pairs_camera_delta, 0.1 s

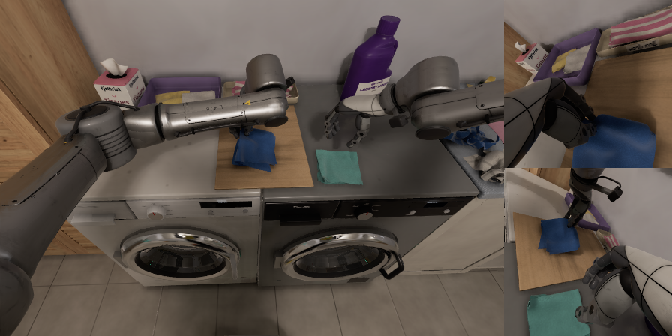R 237 -80 649, -4 63 78, -72 -56 42, 39, tips 14 23 134, 25 79 135, 7 78 135, -11 79 132. L -21 -107 729, 6 71 70, 69 48 -54, 0, tips 18 -47 132, 25 -61 135, 6 -63 135, -11 -59 132. Base. Head 0 49. Camera 551, 0 -66 -76

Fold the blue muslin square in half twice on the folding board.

R: position x=+0 y=+0 z=+0 thumb thumb_x=+0 thumb_y=-1 thumb_z=+0 index index_x=+0 index_y=+0 index_z=+0 middle middle_x=+0 middle_y=+0 middle_z=+0 ring ring_x=+0 ring_y=+1 ring_z=+0 | L: position x=+4 y=-9 z=-16 rotation rx=+0.4 ry=+0.6 rz=+0.8 thumb thumb_x=+1 thumb_y=-14 thumb_z=-6 index index_x=-2 index_y=+11 index_z=-4 middle middle_x=+0 middle_y=+5 middle_z=-2 ring ring_x=+0 ring_y=+0 ring_z=+0 | base forward=+0 left=+0 turn_left=+0.0
